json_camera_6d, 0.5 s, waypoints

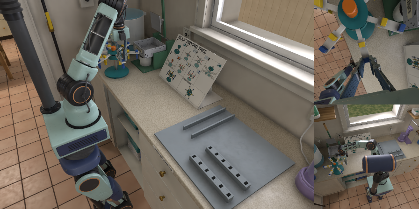R -209 -283 1321, 1 78 63, 87 -31 38, 19. Base. Camera 793, 0 -78 -63
{"arm": {"position": [-0.209, -0.283, 1.321], "rotation": [-0.490, -0.546, 0.679, 0.872, -0.312, 0.378], "gripper": 0.019}, "base": [0.000, 0.000, 0.000]}

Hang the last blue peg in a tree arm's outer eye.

{"arm": {"position": [-0.209, -0.283, 1.321], "rotation": [-0.490, -0.546, 0.679, 0.872, -0.312, 0.378], "gripper": 0.036}, "base": [0.000, 0.000, 0.000]}
